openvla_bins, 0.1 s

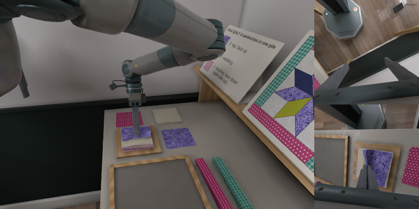R -85 114 867, 5 99 14, -13 -13 98, 2. L -608 -48 864, -1 86 51, -99 -9 13, 128. Base. Camera 598, 1 -86 -51

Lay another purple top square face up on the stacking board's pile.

128 130 129 139 127 129 10 128 128 128 128 128 128 255 128 128 128
